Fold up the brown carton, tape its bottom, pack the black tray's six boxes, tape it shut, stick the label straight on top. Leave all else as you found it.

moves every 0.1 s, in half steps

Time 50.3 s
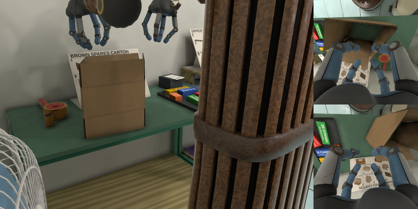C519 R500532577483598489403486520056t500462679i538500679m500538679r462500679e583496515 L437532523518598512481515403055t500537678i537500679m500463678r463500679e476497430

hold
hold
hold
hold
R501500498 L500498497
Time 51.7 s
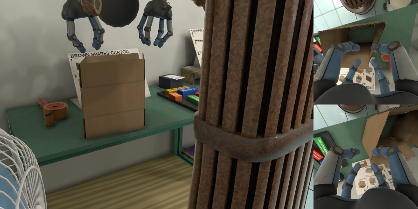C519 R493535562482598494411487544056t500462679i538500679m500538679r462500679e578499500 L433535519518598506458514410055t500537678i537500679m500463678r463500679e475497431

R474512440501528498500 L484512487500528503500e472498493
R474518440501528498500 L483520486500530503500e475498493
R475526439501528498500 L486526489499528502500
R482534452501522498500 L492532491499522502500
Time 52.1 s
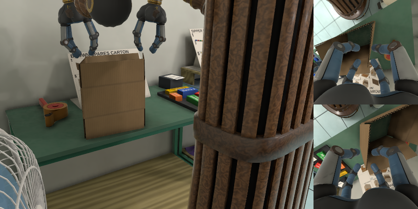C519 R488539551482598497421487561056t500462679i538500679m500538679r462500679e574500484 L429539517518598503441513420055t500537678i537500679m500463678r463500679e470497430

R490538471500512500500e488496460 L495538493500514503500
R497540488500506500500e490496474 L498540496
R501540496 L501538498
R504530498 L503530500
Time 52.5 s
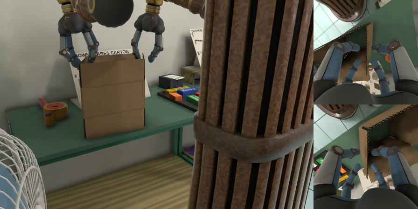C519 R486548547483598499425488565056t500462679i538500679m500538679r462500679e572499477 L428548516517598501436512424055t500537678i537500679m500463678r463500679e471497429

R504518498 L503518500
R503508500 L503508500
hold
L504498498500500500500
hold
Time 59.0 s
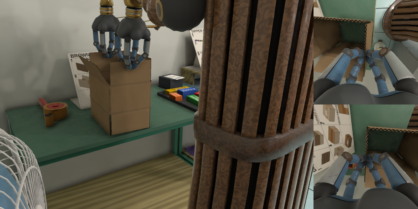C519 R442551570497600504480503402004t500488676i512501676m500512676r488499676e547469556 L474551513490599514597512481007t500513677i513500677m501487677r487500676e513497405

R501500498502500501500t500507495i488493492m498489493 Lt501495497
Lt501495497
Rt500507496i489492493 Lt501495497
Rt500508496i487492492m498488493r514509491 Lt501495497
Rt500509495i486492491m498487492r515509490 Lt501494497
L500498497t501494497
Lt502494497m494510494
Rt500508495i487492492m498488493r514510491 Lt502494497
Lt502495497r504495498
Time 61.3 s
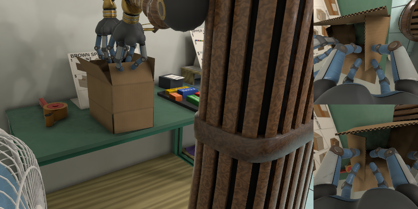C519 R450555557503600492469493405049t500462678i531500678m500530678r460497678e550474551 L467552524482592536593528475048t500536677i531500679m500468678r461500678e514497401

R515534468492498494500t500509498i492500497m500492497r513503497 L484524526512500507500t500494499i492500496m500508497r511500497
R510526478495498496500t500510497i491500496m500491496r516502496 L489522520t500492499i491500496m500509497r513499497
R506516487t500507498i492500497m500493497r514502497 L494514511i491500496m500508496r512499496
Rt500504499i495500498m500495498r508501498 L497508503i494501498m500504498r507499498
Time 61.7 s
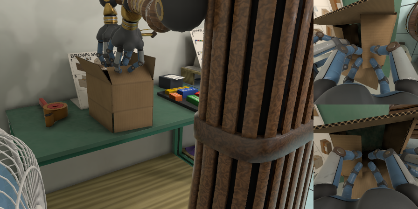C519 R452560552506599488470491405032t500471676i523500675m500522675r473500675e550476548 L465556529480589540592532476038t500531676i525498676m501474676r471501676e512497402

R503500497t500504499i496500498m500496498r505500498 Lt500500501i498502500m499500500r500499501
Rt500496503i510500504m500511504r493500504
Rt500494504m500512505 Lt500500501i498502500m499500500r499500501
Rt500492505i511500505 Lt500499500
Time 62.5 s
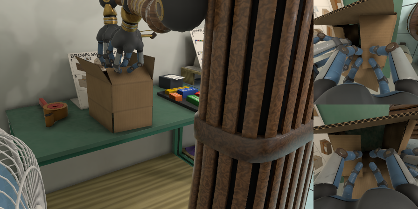C519 R452561553507599488470491405035t500473679i528500679m500528679r473502678e549475548 L464557529479589540592532476036t500529676i524496677m501473677r473499675e512497402

R495542509503500503500t500504501i494500500m500494500r504498501 L503556493482500491500t500499501i495504498m499504499r502501500
R495554509505500504500t500502502m500494500 L505566494476500486500t500500501i493506496m499508497r502502500
R496558505505500504500t500500503i494500500m500494500r500498503 L507572498471502485500i489508495m498512496r501502501
R496540505506500505500t500503501i494500500m500494499r503500501 L501552498474500487500t500501501i492502496m500508496r504501499
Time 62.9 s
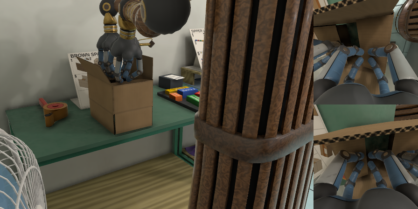C519 R451571555505599491470493405022t500480678i523500679m500522679r478500678e548476546 L465569529487596525594520472025t500523674i519500675m500478675r476500675e502500411

R499524502t500504500i494500499m500494499r504500500 L502530494482500491500i494500497m500506497r505500498
R503512500503500503500t500505500i494500499m500494499r505500500 L503516493489500494500t500499501i495500498m500505498r506500498
R504494495500500500500t500504500i494500499m500495500r504499500 L503494497502500501500t500499501i495500498m500505498r505500498
Rt500504500i495500500m500495500r504499500 Lt500499500i495500498m500505498r505500498
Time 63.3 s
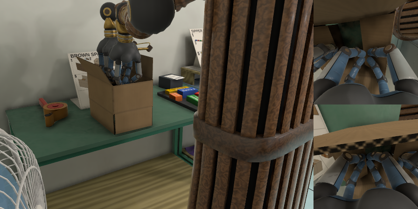C519 R451574556504600493470494405010t500486678i516500679m500515679r484501678e548477545 L465573528491598517595514471016t500520673i512500672m500484673r482500673e497500415

Rt500504500i496500500m500495500r504499500 Lt500498500i494500498m500506498r505500498
Rt500503501i495500500m500495500r504500501 Lt500498500i494500498m500506498r506500498
Rt500504501i495500500m500495500r504500501 Lt500498500i494500498m500506498r506500498
Rt500505500i494500499m500494499r505500500 Lt500497500i493499497m501507497r506500498
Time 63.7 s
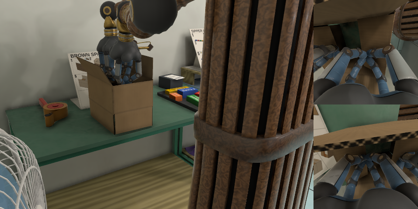C519 R451573556504600493470494405003t500489680i513500680m500512680r487500680e548477546 L465572528490598518595515471009t500516672i508501671m499488672r487500671e497500414

Ri493500499m500494499r507500499 L500502497t500496499i492499496m501508496r507500497
R501504498502500501500t500510495i485500492m500485492r514499493 L500508497498500499500t500496499i491499495m501510495r507500497
R498508499t500519488i472499482m500472481r527499482 L498514496495500496500t500495498i489499494m501511494r508499496
R498508499t500528481i461499470m500460470r538499471 Lt500494498i488499493m501513493r509499495
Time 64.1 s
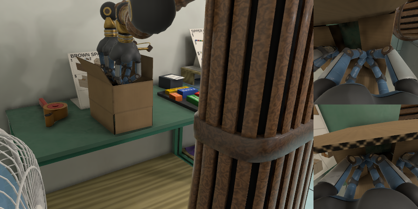C519 R450574556503600493470495405000t500491680i511500680m500510680r489501680e548477545 L465574528492598516595513471006t500514672i507501672m499489672r489501671e496500415

L498504499t500510506i511499507m501490506r488499508
R501500498502500501500t500526482m500462471 Lt500506506i507499507m501494506r491499508
Lr493499507
Lt500502504i500500503m500500503r500500503
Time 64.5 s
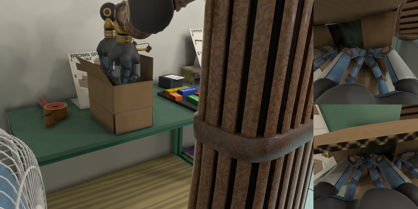C519 R450575556503600494470495405000t500492679i510500680m500509680r490501680e548477545 L464574528492598516595512471015t500517676i514500678m500483678r482500677e495500416

Lt500499502i496500500m500504501r503500501
R501498498i463500472m500463472r536499473 L503500497t500504502i505500500m500497500r496500500
R501486498t500514490i476500482m500476482r523499482 L503488497t500512502i513500500m500490500r489500500
R501468498t500491498i506500497m500506497r496499494 L503470497t500518501i520500500m500484500r484500500
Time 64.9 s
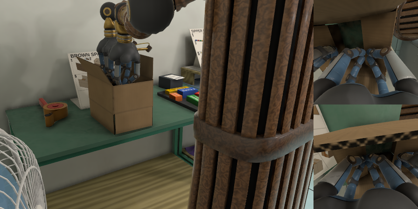C519 R450573556503600494470495405000t500492679i510500680m500509680r490501680e548477545 L464573528492598516595512471017t500518678i517500679m500481679r480500678e496500416

R502440501t500473500i523500500m500527499r474499499 L504440495t500526500i521500500m500481500r482500500
R502416504t500474501i528500500m500527501r474500501 L505414491t500526499i521500500m500480500r481500500
R502400510t500480501i525500501m500526502r475500503 L504398483t500532498i520500500m500480500r481500500
R506392518t500487500i515500500 L498392473t500518500i520500500m500480500r481500500
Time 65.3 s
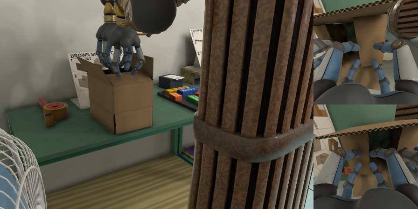C519 R450556557502600494470495405048t500466679i534500679m500534679r466500679e552476549 L465556526492598516595512471070t500549677i541500679m500459679r459500678e497500414

R517396529t500493500i506500500e510476539 L488398464497498500500t500512501i519500500m500481500r481500500
R531406538500502497500t500496500 L473410457498494499500t500508502i519500500m500481500r481500500
R556434545501508498500 L445442469499478494500t500512501i519500500m500481500r481500500
R579462548502514501500 L420474485499462492500t500515501i519500500m500481500r481500500
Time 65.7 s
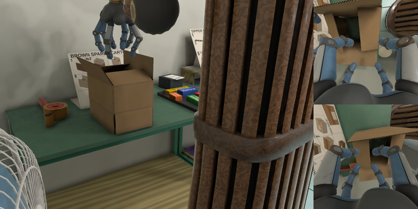C519 R457537566502600495467496406060t500460679i540500679m500540679r461500679e559474555 L458537519493598516597511478109t500565679i563500679m500437679r437500679e497500414

R598490550502518501500 L400502500499448489500
R608510551504522501500 L388520512498436486500
R609516549506524499500e586532469 L385520518498432486500
R607516545506524499500e580526464 L387512517498434486500
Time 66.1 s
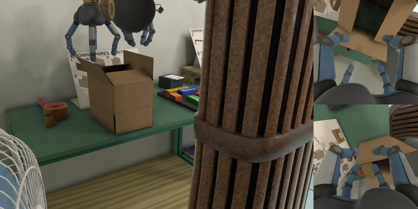C519 R480537577499600498453498412060t500460679i540500679m500540679r460500679e580482549 L434540521496599512597501524133t500576679i576500679m500424679r424500679e482500423

R605516545504524501500e572524458 L392504516500436487500
R603516544504524501500e565524454 L393498515499436489500
R604516543504524501500e559522455 L396498514499438489500
R603514544504522501500e553516453 L396496514498438490500
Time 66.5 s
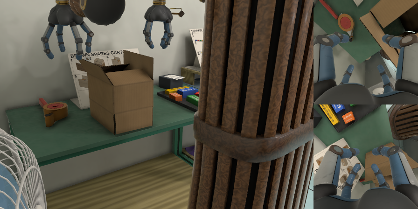C519 R502541588496600502437499422060t500460679i540500679m500540679r461500679e596488537 L410541525501600509573493568133t500576679i576500679m500424679r424500679e464495432

R602514546504522501500e546512455 L396498514498438490500
R603516544504524501500e542512457 L397498517496438492500
R605516545503524503500e541510459 L401506515496442492500
R606516547505524504500 L415526514498450493500
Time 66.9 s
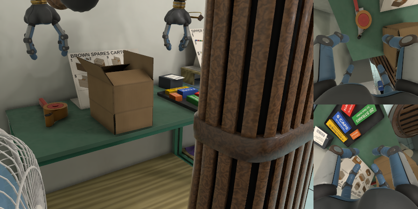C519 R525544598494600506424499434060t500460679i540500679m500540679r460500679e606491525 L387542529505600506532492594133t500576679i576500679m500424679r424500679e447487443

R609516546505524504500 L433552510498458496500
R606516544505522504500 L458578505498472499500
R594512539503520503500 L477588500499486502500
R568508527502516501500 L490572497500494503500
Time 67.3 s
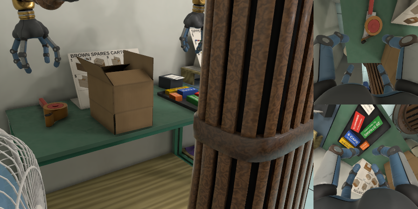C519 R547548609491599510414498448060t500460679i540500679m500540679r460500679e613492517 L376558531508600505509494599133t500576679i577500679m500424679r424500679e440482449

R542504515502510501500 L494544498
R516502505 L500522497503500503500
R504500498
hold
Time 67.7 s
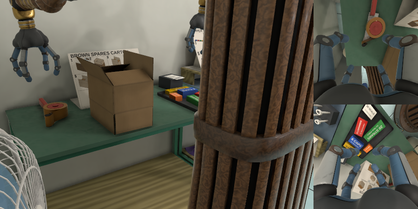C519 R553549612491599511412497452060t500460679i540500679m500540679r460500679e614492516 L375564531507600506508493599133t500576679i577500679m500424679r424500679e440481449

hold
L501498498
hold
R501498496
R499498494 L501498498
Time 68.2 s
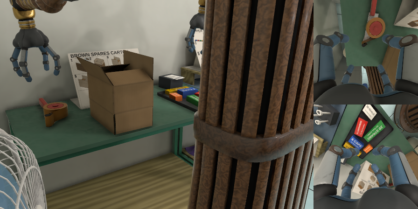C519 R553549612491599511412498452060t500460679i540500679m500540679r460500679e614492516 L375564531506600506508493599133t500576679i577500679m500424679r424500679e440482449

hold
hold
hold
B504496500
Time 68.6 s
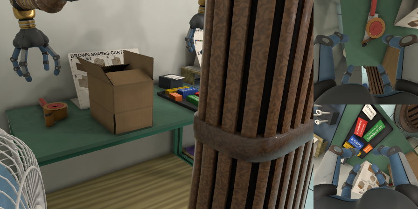C519 R553548611491599511412498452060t500460679i540500679m500540679r460500679e614492516 L375564531506600506508493599133t500576679i577500679m500424679r424500679e440482449

B514487500
B524477501
B530471501
B531470500
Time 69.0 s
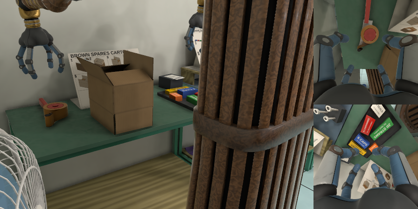C519 R553548626492599511412498452060t500460679i540500679m500540679r461500679e615492529 L376564546507600507508493599133t500576679i577500679m500424679r424500679e441481462

B527475500
B517484500
hold
hold
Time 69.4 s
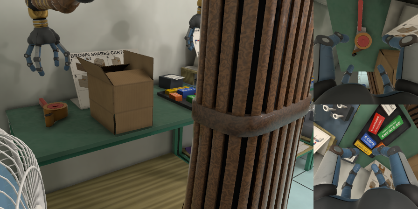C519 R555549636491599510412497452060t500460679i540500679m500540679r460500679e616492539 L378564556506600506508494599133t500576679i577500679m500424679r424500679e443482472

hold
hold
hold
hold
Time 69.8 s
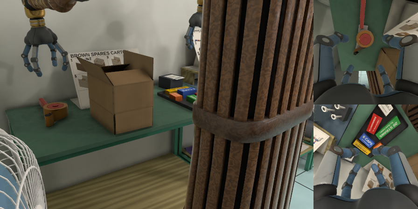C519 R554548634491599511412498452060t500460679i540500679m500540679r460500679e616492539 L377564553507600507508493599133t500576679i577500679m500424679r424500679e442481472

hold
hold
hold
hold
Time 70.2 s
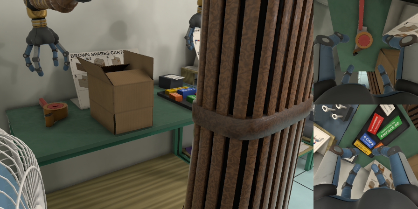C519 R555549635491599511412497452060t500460679i540500679m500540679r460500679e616492539 L377564555506600506508493599133t500576679i577500679m500424679r424500679e443482472

R501498493 L499500494
R498512499e500510510 L500512500e492504509
R499528502e500526510 L500526503e494522508
R502542501e498538506 L502540501e495534506
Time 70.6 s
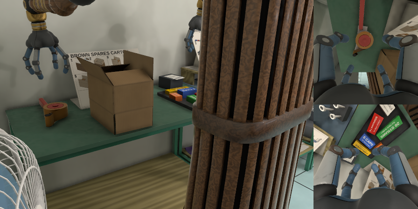C519 R554552634491599511412498452060t500460679i540500679m500540679r460500679e616495539 L377567554507600506508493599133t500576679i577500679m500424679r424500679e442484473

R501550498e497540503 L500548500e495536506
R501546496e497540503 L501546496e496536505
R501536496e499538504 L502538494e496536505
R501534496e498538506 L501536496e496534505
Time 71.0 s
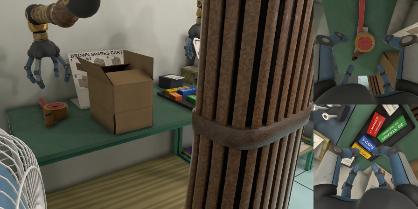C519 R554563635491599511412498452060t500460679i540500679m500540679r460500679e616504539 L377578555507600506508493599133t500576679i577500679m500424679r424500679e442493473

R501536496e499538507 L500538497e495534506
R501538498e499538507 L500538497e495534506
R501536498e499538507 L501536498e496534505
R500530497e499538507 L501530498e496536505
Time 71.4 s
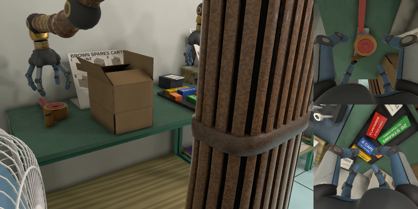C519 R554572635491599511412498452060t500460679i540500679m500540679r460500679e616513539 L377587555506600506508493599133t500576679i577500679m500424679r424500679e442502473

R501518496e501530508 L500518497e496530502
hold
hold
hold
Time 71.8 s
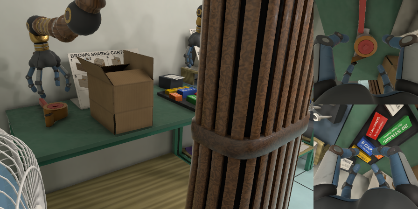C519 R555573635491599511412498452060t500460679i540500679m500540679r460500679e616517539 L377588554506600506508493599133t500576679i577500679m500424679r424500679e442506472

hold
hold
L504512498
L508528496
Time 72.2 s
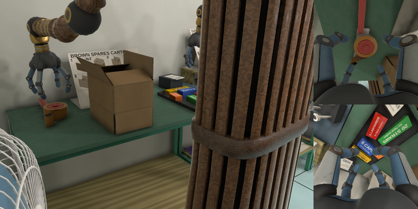C519 R554573635491599511412498452060t500460679i540500679m500540679r460500679e616517539 L378590554507600506508493599133t500576679i577500679m500424679r424500679e442506473

L514550496500498500500
L515564497
L511564496
L505556497
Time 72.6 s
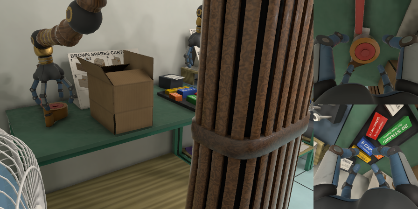C519 R554573635491599511412498452060t500460679i540500679m500540679r460500679e616517539 L380604554507600506507494600133t500576679i577500679m500424679r424500679e443506475

R500498497 L505548497
L503540497
L500530497
L500518497
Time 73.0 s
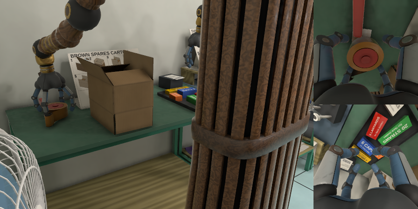C519 R554573635491599511412498452060t500460679i540500679m500540679r460500679e616517539 L381613554507600506507494600133t500576679i577500679m500424679r424500679e441503478

L501508496
hold
hold
hold
Lt500495500i495500500m500505500r505500500
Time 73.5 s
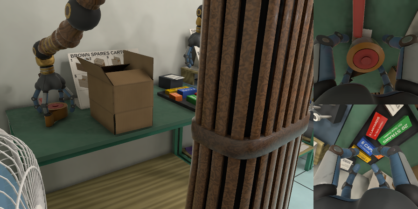C519 R554573635491599511412498452060t500460679i540500679m500540679r460500679e616517539 L380613554506600506507493600133t500576679i577500679m500424679r424500679e441503478

hold
Li495500500m500505500r505500500
Lt500495500i495500500m500505500r505500500
Lt500495500i495500500m500505500r505500500
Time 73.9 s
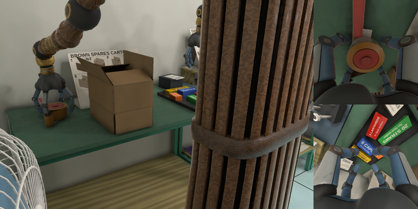C519 R554573635491599511412498452060t500460679i540500679m500540679r460500679e616517539 L380613554506600506507493600121t500570679i571500679m500430679r430500679e441503478

Lt500495500i495500500m500505500r505500500
Lt500495500i495500500m500505500r505500500
Lt500495500i495500500m500505500r505500500
Lt500495500i495500500m500505500r505500500
